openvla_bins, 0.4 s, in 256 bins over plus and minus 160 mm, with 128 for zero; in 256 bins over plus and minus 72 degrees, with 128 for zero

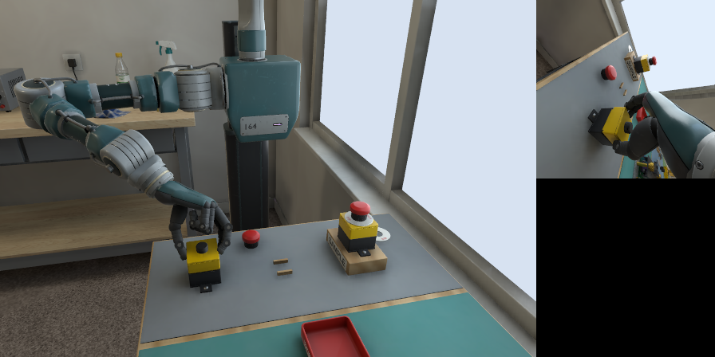R -123 133 656, 17 98 -7, 97 -16 18, 52, tips 15 13 124, 24 80 126, 7 80 126, -10 43 56, -22 42 51. Base. Camera 465, 0 -90 -44

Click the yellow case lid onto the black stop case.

128 129 126 126 127 127 98 128 128 128 128 128 128 128 128 128 128 128 128 128 128 128 128 128 128
